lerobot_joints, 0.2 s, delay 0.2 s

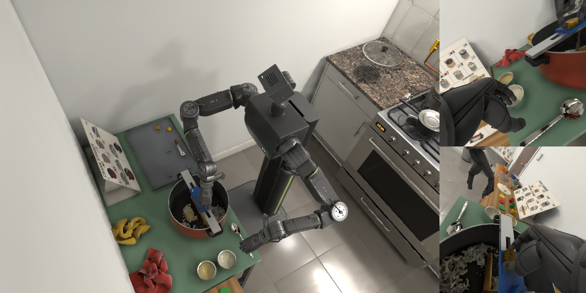R joints 88 12 -106 98 61 -43 42, 459 125 175, 0 1 -100, 52 86 0, 12, tips 10 23 105, 13 56 106, 5 37 58, -8 35 52, -18 34 47. L joints -35 50 24 125 58 -56 16, 371 357 123, 0 -24 -97, -100 0 0, 35, tips 13 -15 105, 18 -63 105, 3 -63 105, -10 -64 102, -24 -66 92. Torso joints 817. Base. Camera 820 720 1620, -33 -49 -81, -88 48 6
{"right_j1.pos": 87.7, "right_j2.pos": 11.6, "right_j3.pos": -106.2, "right_j4.pos": 97.8, "right_j5.pos": 60.6, "right_j6.pos": -42.6, "right_j7.pos": 42.0, "right_grip.pos": 14, "right_thumb_x.pos": 10.3, "right_thumb_y.pos": 22.6, "right_thumb_z.pos": 104.7, "right_index_x.pos": 13.4, "right_index_y.pos": 56.5, "right_index_z.pos": 105.9, "right_middle_x.pos": 5.2, "right_middle_y.pos": 37.3, "right_middle_z.pos": 58.3, "right_ring_x.pos": -8.4, "right_ring_y.pos": 35.4, "right_ring_z.pos": 52.1, "right_little_x.pos": -18.0, "right_little_y.pos": 34.1, "right_little_z.pos": 47.2, "left_j1.pos": -35.1, "left_j2.pos": 49.6, "left_j3.pos": 24.0, "left_j4.pos": 125.0, "left_j5.pos": 57.6, "left_j6.pos": -55.8, "left_j7.pos": 16.2, "left_grip.pos": 44, "left_thumb_x.pos": 12.6, "left_thumb_y.pos": -15.2, "left_thumb_z.pos": 104.7, "left_index_x.pos": 17.5, "left_index_y.pos": -62.9, "left_index_z.pos": 105.2, "left_middle_x.pos": 3.3, "left_middle_y.pos": -63.1, "left_middle_z.pos": 105.1, "left_ring_x.pos": -10.3, "left_ring_y.pos": -63.9, "left_ring_z.pos": 101.9, "left_little_x.pos": -23.6, "left_little_y.pos": -65.6, "left_little_z.pos": 91.5, "t1.pos": 816.6, "forward.pos": 0.0, "left.pos": 0.0, "turn_left.pos": 0.0}

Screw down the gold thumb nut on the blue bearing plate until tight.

{"right_j1.pos": 87.7, "right_j2.pos": 11.6, "right_j3.pos": -106.2, "right_j4.pos": 97.8, "right_j5.pos": 60.7, "right_j6.pos": -42.7, "right_j7.pos": 42.1, "right_grip.pos": 24, "right_thumb_x.pos": 10.8, "right_thumb_y.pos": 17.3, "right_thumb_z.pos": 104.9, "right_index_x.pos": 15.2, "right_index_y.pos": 61.3, "right_index_z.pos": 106.0, "right_middle_x.pos": 5.2, "right_middle_y.pos": 37.3, "right_middle_z.pos": 59.2, "right_ring_x.pos": -8.4, "right_ring_y.pos": 35.3, "right_ring_z.pos": 52.1, "right_little_x.pos": -17.9, "right_little_y.pos": 34.2, "right_little_z.pos": 46.9, "left_j1.pos": -35.0, "left_j2.pos": 49.7, "left_j3.pos": 24.0, "left_j4.pos": 124.9, "left_j5.pos": 57.6, "left_j6.pos": -55.8, "left_j7.pos": 16.2, "left_grip.pos": 44, "left_thumb_x.pos": 12.5, "left_thumb_y.pos": -15.1, "left_thumb_z.pos": 104.0, "left_index_x.pos": 18.0, "left_index_y.pos": -62.5, "left_index_z.pos": 105.0, "left_middle_x.pos": 3.3, "left_middle_y.pos": -63.5, "left_middle_z.pos": 105.4, "left_ring_x.pos": -10.3, "left_ring_y.pos": -63.4, "left_ring_z.pos": 102.2, "left_little_x.pos": -23.6, "left_little_y.pos": -65.7, "left_little_z.pos": 91.5, "t1.pos": 816.6, "forward.pos": 0.1, "left.pos": -0.2, "turn_left.pos": 0.0}
